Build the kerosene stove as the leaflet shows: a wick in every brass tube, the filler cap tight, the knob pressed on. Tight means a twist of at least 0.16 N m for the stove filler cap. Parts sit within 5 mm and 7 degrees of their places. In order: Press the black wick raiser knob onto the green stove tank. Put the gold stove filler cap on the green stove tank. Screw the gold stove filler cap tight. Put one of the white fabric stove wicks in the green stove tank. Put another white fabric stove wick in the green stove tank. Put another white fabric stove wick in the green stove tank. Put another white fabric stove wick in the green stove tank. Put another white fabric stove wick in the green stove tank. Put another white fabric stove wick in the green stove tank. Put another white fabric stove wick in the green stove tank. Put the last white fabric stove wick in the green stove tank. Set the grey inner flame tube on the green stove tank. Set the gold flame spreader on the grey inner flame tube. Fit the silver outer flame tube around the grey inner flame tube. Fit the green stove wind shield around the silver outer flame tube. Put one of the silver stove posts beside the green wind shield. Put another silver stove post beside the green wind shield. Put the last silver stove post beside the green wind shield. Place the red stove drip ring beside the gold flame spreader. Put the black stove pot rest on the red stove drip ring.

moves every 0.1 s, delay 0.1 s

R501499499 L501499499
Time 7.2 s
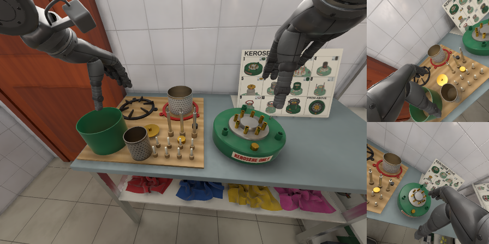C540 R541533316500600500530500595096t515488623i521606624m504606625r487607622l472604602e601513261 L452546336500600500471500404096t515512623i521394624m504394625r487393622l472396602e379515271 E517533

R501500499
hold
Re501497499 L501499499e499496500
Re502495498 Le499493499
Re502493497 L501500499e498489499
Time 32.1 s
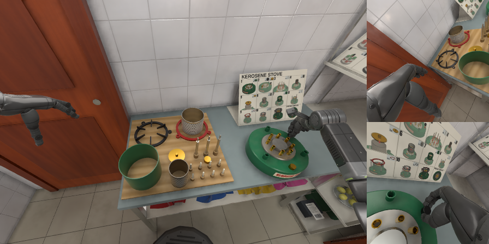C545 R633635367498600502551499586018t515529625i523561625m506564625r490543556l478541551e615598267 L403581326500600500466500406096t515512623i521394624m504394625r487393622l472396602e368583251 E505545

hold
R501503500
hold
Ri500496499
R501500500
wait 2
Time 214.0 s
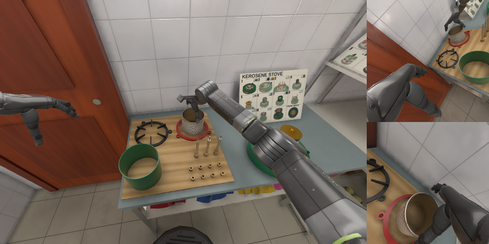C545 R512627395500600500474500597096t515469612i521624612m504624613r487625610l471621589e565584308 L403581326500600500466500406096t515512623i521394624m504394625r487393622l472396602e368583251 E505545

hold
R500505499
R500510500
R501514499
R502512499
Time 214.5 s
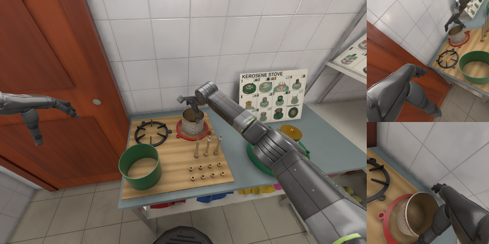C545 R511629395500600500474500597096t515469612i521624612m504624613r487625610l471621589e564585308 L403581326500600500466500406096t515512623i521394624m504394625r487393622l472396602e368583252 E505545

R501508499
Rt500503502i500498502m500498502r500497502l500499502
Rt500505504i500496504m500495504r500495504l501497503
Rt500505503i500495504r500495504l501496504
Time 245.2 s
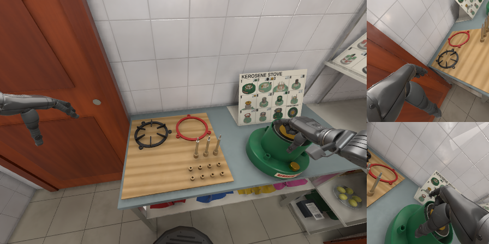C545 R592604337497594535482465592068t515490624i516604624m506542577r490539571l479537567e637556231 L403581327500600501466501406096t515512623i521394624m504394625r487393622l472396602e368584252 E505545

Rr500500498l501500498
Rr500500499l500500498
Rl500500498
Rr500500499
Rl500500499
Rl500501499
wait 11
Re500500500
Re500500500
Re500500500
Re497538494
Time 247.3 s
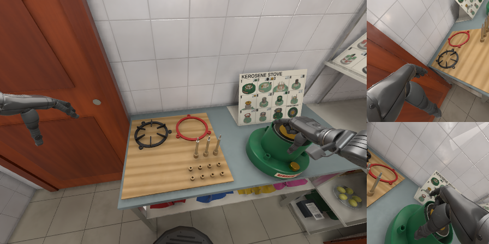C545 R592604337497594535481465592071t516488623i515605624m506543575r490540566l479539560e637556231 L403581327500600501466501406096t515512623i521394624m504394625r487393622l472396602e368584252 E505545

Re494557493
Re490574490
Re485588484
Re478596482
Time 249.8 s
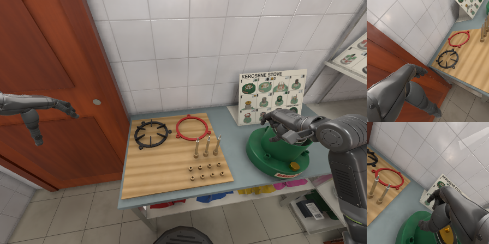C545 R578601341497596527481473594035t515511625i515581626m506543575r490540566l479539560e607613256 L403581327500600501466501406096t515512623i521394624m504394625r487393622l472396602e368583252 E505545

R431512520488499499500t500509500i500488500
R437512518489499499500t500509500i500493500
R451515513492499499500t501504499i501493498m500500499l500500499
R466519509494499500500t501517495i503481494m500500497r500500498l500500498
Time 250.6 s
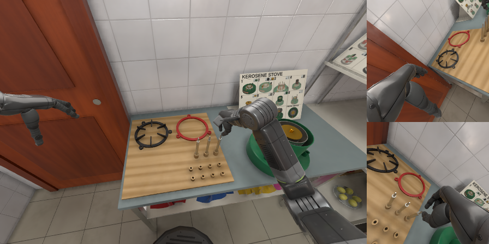C545 R539614351499600503479496598002t516533623i516558624m506544573r490540565l479539559e587615279 L403581326500600500466500406096t515512623i521394624m504394625r487393622l472396602e368583252 E505545

Rm500500501
hold
hold
hold
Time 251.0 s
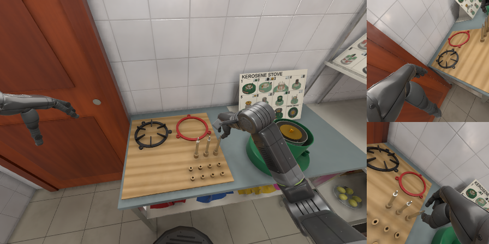C545 R539616351499600504478496598009t515529624i515564626m506544575r490540566l478539560e587615278 L403581326500600500466500406096t515512623i521394624m504394625r487393622l472396602e368583252 E505545

hold
R502499499
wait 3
R502508499
R502518499
R502525499
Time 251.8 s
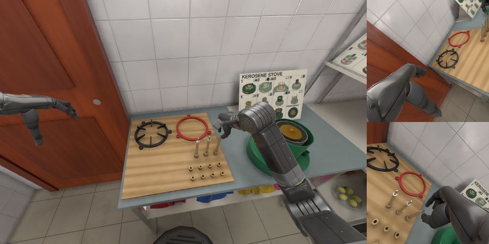C545 R540616351499600504478496598010t515529624i515564626m506544574r490540566l478539560e587616277 L403581326500600500466500406096t515512623i521394624m504394625r487393622l472396602e368583252 E505545

R502522500
R501514500
R501507500t500503500i500496500
Rt500505500i500494500
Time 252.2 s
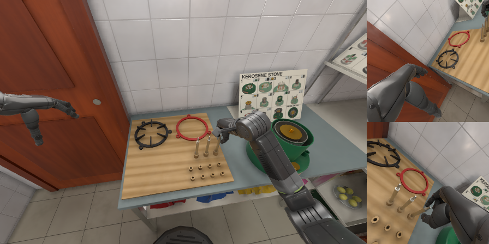C545 R540624351499600504478496598010t515529624i515564626m506544574r490540566l478539560e587619273 L403581326500600500466500406096t515512623i521394624m504394625r487393622l472396602e368583252 E505545

Ri500493500
Rt500504500i501493499
Rt500504500i501493499
Rt501502499i501496498
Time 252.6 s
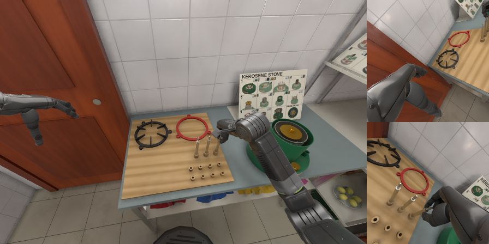C545 R540625351499600504478496598002t515533624i516558626m506544574r490540566l478539560e587619272 L403581326500600500466500406096t515512623i521394624m504394625r487393622l472396602e368583252 E505545

Rt501506498i501493498m500500497r500500498l501500498
Rt501507498r500500497
R501497500m500500497r500500497l501500497
R501487500m500500497r500500497
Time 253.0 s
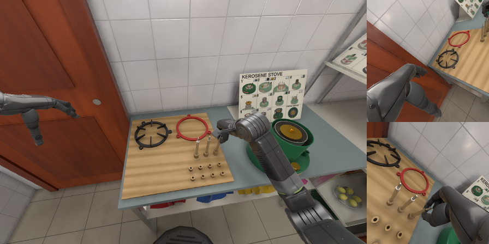C545 R540625351499600504478496598001t515533624i516556626m506544572r490540564l479539558e587619272 L403581326500600500466500406096t515512623i521394624m504394625r487393622l472396602e368583252 E505545

R502475500i501493498m500500497r500500497l500500498
R506467501m500500497r500500497l500500498
R512465504500501500500
R524470508500506500500m500500497r500501498l500501498
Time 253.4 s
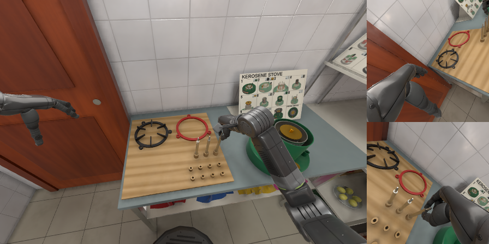C545 R540618351499600504479496598001t515534624i516556626m506544569r490540561l479539555e587616276 L403581326500600500466500406096t515512623i521394624m504394625r487393622l472396602e368583252 E505545

R536477513499511500500
R552481518499517500500
R562481523499519500500r499501499l500501499
R568479525500520500500
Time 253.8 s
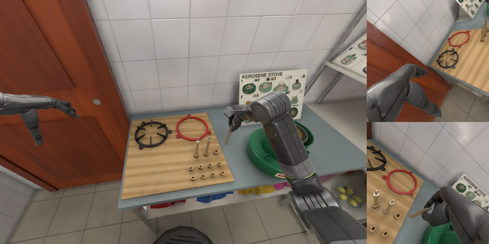C545 R552609355499600503491497599001t515534624i516556626m506544566r490541559l479540554e591611281 L403581326500600500466500406096t515512623i521394624m504394625r487393622l472396602e368583252 E505545

R569479525500520499500
R570479525500521499500
R568479525500520500500
R567480524500520500500
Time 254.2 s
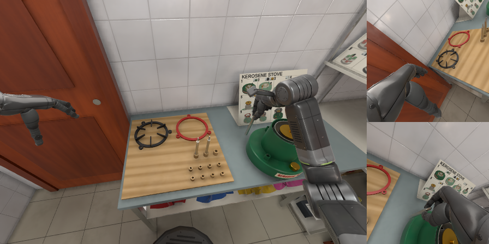C545 R575602364500600503514497599001t515534624i516556626m506544566r490541558l478541553e597603284 L403581326500600501466500406096t515512623i521394624m504394625r487393622l472396602e368583252 E505545

R564481523500519499500
R554485519500517499500
R541492515501514499500
R527504510501509499500
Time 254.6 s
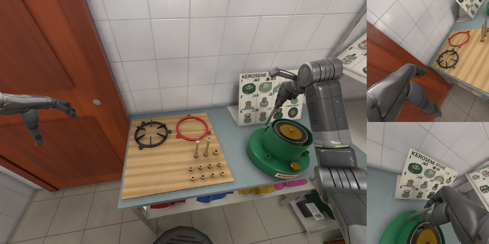C545 R601594374501600502541498591001t515534624i516556626m506544566r490541558l478541553e601593289 L403581326500600500466500406096t515512623i521394624m504394625r487393622l472396602e368584252 E505545

R517515506
R508522502
R503521499
R501513499
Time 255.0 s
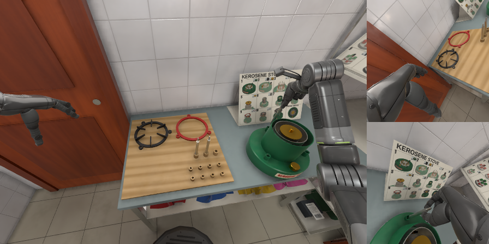C545 R609598377502600502548498588001t515534624i516556626m506544566r490541558l478541553e601593288 L403581326500600500466500406096t515512623i521394624m504394625r487393622l472396602e368584252 E505545

hold
hold
R500499499
hold
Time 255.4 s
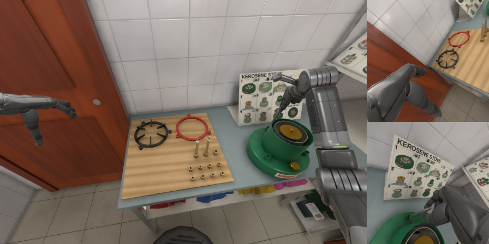C545 R609602377502600502548497588001t515534624i516556626m506544566r490541558l478541553e601595287 L403581326500600500466500406096t515512623i521394624m504394625r487393622l472396602e368583252 E505545

hold
R500499499
hold
R499499498
hold
R500499499
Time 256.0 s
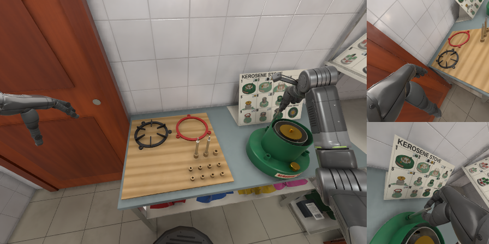C545 R609602377502600502548497588001t515534624i516556626m506544566r490541558l478541553e601595287 L403581326500600500466500406096t515512623i521394624m504394625r487393622l472396602e368583252 E505545

hold
hold
R501500499
R502503499501500501500
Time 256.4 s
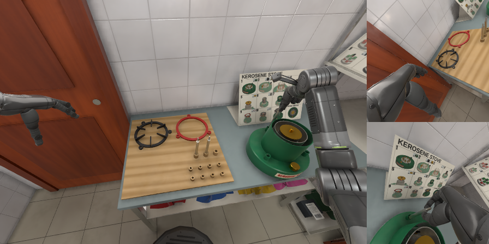C545 R609602377502600502548497588001t515534624i516556626m506544566r490541558l478541553e601595287 L403581326500600500466500406096t515512623i521394624m504394625r487393622l472396602e368583252 E505545

R502505499
R502506499
R501505499
R501505499
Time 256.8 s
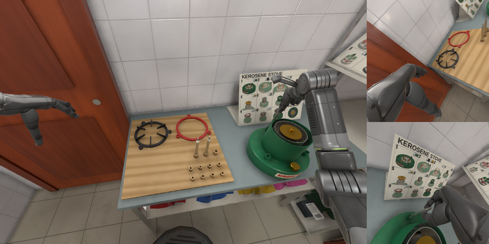C545 R609604377501600503548497588001t515534624i516556626m506544566r490541558l478541553e601596286 L403581326500600500466500406096t515512623i521394624m504394625r487393622l472396602e368583252 E505545

R501505499
R501506499
R501506499
R501506499
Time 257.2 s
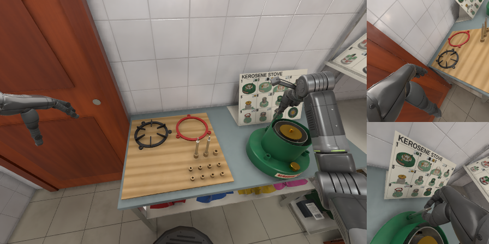C545 R609606377501600503548497588001t515534624i516556626m506544566r490541558l478541553e601597285 L403581326500600500466500406096t515512623i521394624m504394625r487393622l472396602e368583252 E505545

R500506499
R500506499
R500506500
R501505500
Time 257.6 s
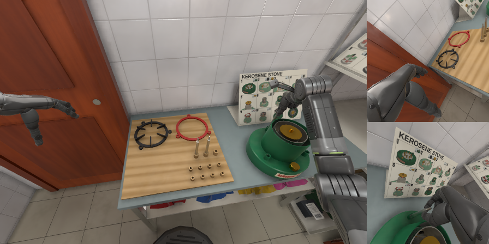C545 R609609376501600503548497588001t515534624i516556626m506544566r490541558l478541553e601599284 L403581326500600500466500406096t515512623i521394624m504394625r487393622l472396602e368583252 E505545

R501504499
hold
hold
hold
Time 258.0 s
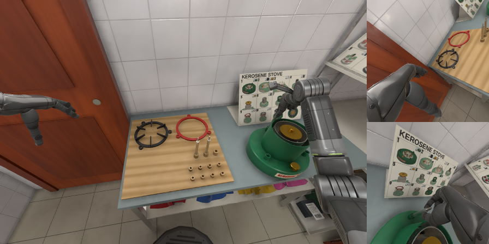C545 R609610377501600503548497588001t515534624i516556626m506544566r490541558l478541553e601599284 L403581326500600500466500406096t515512623i521394624m504394625r487393622l472396602e368583252 E505545

Rt500506498i501495498r500501500
Rt500503499i500498499
Rt500499500i500501500r500499500
Rr500499500
Rt500498500i500501500
Rt500498500i499502500
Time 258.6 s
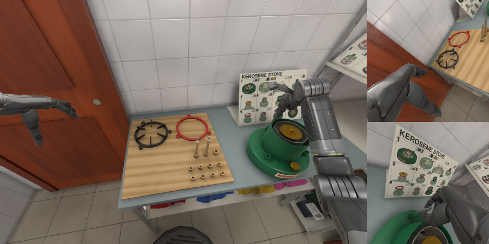C545 R609610377501600503548497588003t515533624i516557626m506544566r490541558l478541553e601599284 L403581326500600500466500406096t515512623i521394624m504394625r487393622l472396602e368583252 E505545

Rt500496500i499504500
Ri499506500m500499503r500500502l500499502
Rt500499500m500498504r500498503l500499504
Rt500501500m500498504r500499506l500500503
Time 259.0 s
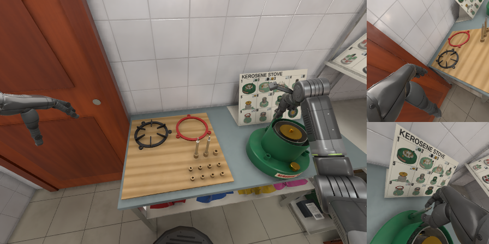C545 R609611377501600503548497588009t515528624i515562626m506543568r490541559l478540554e601599284 L403581326500600500466500406096t515512623i521394624m504394625r487393622l472396602e368583252 E505545

Rt500502500m500499503l500500503
R500491499m500500502
R500480499m500501502r500500502
R499469499r500500502l501500501
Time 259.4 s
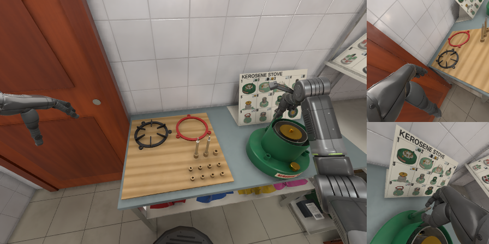C545 R609609376501600503548497588008t515530624i515564626m507542571r490540565l478540558e601599284 L403581326500600500466500406096t515512623i521394624m504394625r487393622l472396602e368583252 E505545

R497465499m500501502
R491472496500498500500t500499500
R483481493500494500500l500499501
R469493488500488500500
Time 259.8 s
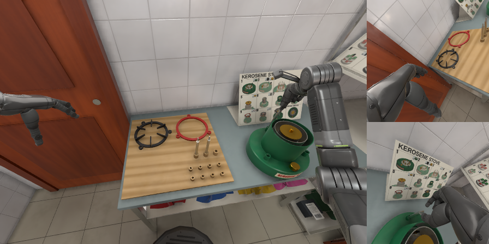C545 R607598376501600503546497588008t515530624i515564626m507543573r490540566l479540558e601594288 L403581326500600500466500406096t515512623i521394624m504394625r487393622l472396602e368583252 E505545

R456501484500483500500
R443507480500479500500
R436509477500477500500
R432510476500476500500
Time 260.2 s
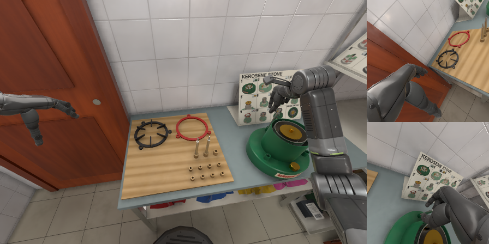C545 R590599370501600504526496597009t515529624i515564626m507543574r490540566l478539559e600599286 L403581326500600500466500406096t515512623i521394624m504394625r487393622l472396602e368583252 E505545

R431509476500476501500e489516494
R431509476499476501500
R433509476499476501500
R433510476499476500500
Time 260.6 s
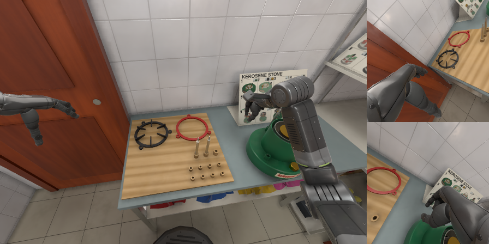C545 R564602361500600504495496600009t515529624i515564626m507543574r490540566l478539559e595605283 L403581326500600500466500406096t515512623i521394624m504394625r487393622l472396602e368583252 E505545

R434509477500477501500
R436509478500477501500
R443508480500478501500
R456511484499482500500
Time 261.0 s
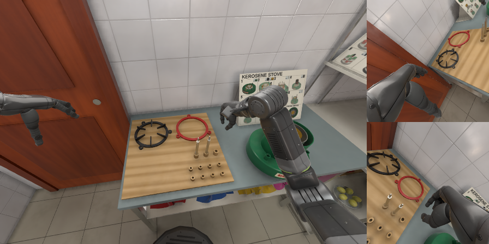C545 R539606353499600504465496594009t515529624i515564626m507543574r490540566l478539559e588610284 L403581326500600500466500406096t515512623i521394624m504394625r487393622l472396602e368583252 E505545

R470516488500489500500
R483521493500495501500
R493522496
R499517499
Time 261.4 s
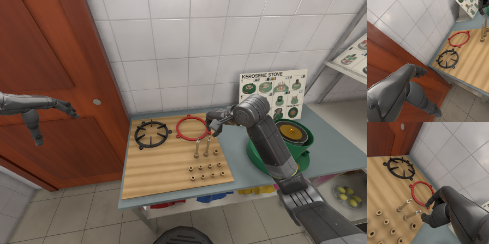C545 R528612349498600503453496588009t515529624i515564626m507543574r490540566l478539559e584613283 L403581326500600500466500406096t515512623i521394624m504394625r487393622l472396602e368583252 E505545

hold
hold
hold
hold
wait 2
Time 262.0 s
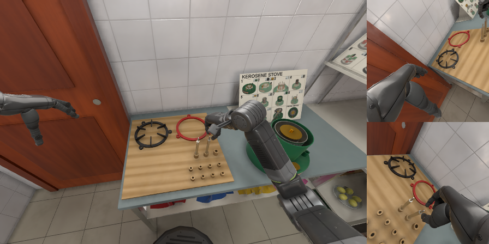C545 R528616349498600503453496588009t515529624i515564626m507543574r490540566l478539559e584615281 L403581326500600500466500406096t515512623i521394624m504394625r487393622l472396602e368583252 E505545

R502499500
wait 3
R500509500
R500518500
R500525499
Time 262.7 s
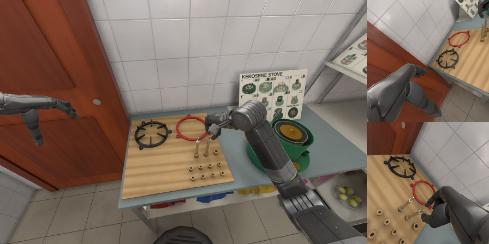C545 R528616349498600503453496588009t515529624i515564626m507543574r490540566l478539559e584615280 L403581326500600500466500406096t515512623i521394624m504394625r487393622l472396602e368583252 E505545

R501523499
R501515499
R501507500t500503500i501495500
Rt500505500i501493500
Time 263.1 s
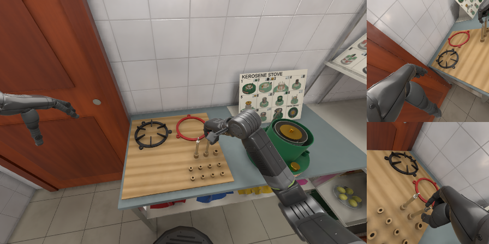C545 R528625349498600503453496588009t515529624i515564626m507543574r490540566l478539559e584618276 L403581326500600500466500406096t515512623i521394624m504394625r487393622l472396602e368583252 E505545

Rt500505500i501493500
Rt500505500i501493500
Rt500501500i500497499
Rt501505498i501493497m500501499r500501499l501500499
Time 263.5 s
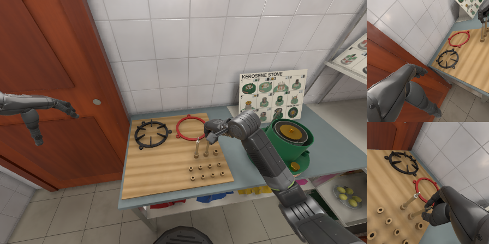C545 R528625349498600503453496588002t515534625i516558627m507543574r490540566l478539559e584618276 L403581326500600500466500406096t515512623i521394624m504394625r487393622l472396602e368583252 E505545

R501497500t501507498i501492497m500500497r500500497l501500497
R501487500t501509498i501492498m500500497
R501474500m500500497r500500497
R500460499m500500497r500500497l500500498
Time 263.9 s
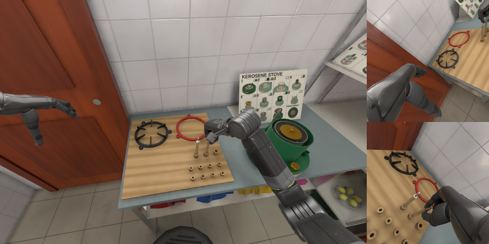C545 R528625349498600503453496588001t515534624i516556626m507543572r490540564l479539557e584618276 L403581326500600500466500406096t515512623i521394624m504394625r487393622l472396602e368583252 E505545

R501451500t500507498m500500497r500500497l500501498
R503442500
R508437499m500500497r500501498l500501498
R519442498500502499500e514463527
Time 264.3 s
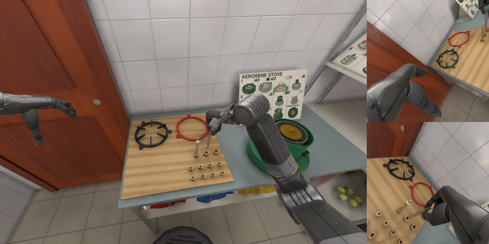C545 R528607349498600503453496588001t515534625i516556626m507543568r490540561l478540555e583611285 L403581326500600500466500406096t515512623i521394624m504394625r487393622l472396602e368583252 E505545

R532452497500505499500e536458515
R550467496499511500500t501507498m500501499r500501499e559456497
R563477494499516501500e564461482
R573483493499518501500e557472473
